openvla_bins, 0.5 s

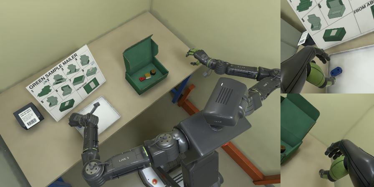R 331 -228 1365, -41 1 91, -52 -82 -23, 45, tips 15 17 125, 21 77 125, 4 77 125, -13 77 121, -27 80 110. L -370 171 1245, -12 43 89, 92 39 -6, 47, tips 15 -16 125, 24 -78 125, 6 -78 125, -10 -40 66, -21 -40 59. Base. Camera 1280, 8 -44 -89

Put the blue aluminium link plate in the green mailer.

128 128 128 128 128 128 121 128 128 128 128 128 128 128 128 128 128 128 128 128 128 128 126 141 156 128 128 128 87 128 121 127 128 133 128 128 132 128 128 128 126 128 128 127 128 128 128
